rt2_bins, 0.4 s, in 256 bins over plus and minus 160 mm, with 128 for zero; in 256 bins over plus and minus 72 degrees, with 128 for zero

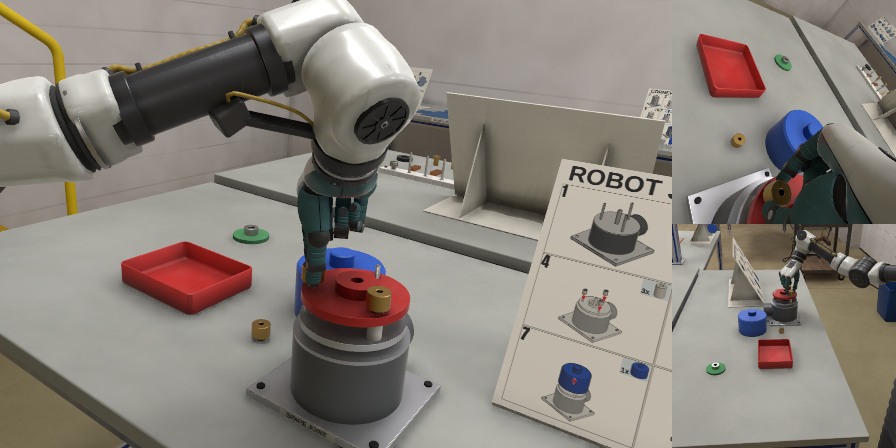R 496 -583 154, 1 0 -100, 72 70 1, 9, tips 18 29 124, 16 62 125, 6 45 63, -10 42 56, -22 41 51. Base. Camera 79 -900 387, 77 54 -33, 60 -80 8

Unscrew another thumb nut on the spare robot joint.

0 127 127 128 128 128 129 255 127 127 129 128 128 128 128 128 128 128 129 128 128 128 128 128 128 128
